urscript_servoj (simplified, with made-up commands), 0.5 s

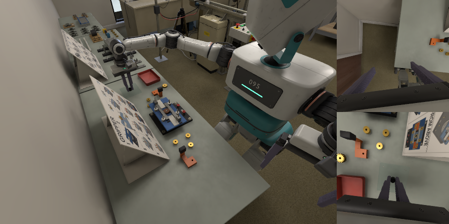R joints 105 60 -102 59 96 -96 -90, 510 -529 51, -1 0 -100, 100 -3 -1, 16. L joints 136 62 -100 112 -58 110 -113, 346 293 207, 0 0 -100, 23 -97 0, 128. Torso joints 264. Base. Camera 684 266 651, -32 -60 -73, -85 52 -5
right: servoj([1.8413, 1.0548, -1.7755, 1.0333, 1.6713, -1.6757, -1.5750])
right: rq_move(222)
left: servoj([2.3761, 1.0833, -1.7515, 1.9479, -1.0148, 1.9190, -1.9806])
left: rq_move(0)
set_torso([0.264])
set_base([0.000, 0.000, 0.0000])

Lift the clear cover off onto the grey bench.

right: servoj([1.7858, 0.9904, -1.8178, 0.9052, 1.7024, -1.5902, -1.6399])
right: rq_move(255)
left: servoj([2.3751, 1.0827, -1.7522, 1.9472, -1.0149, 1.9188, -1.9809])
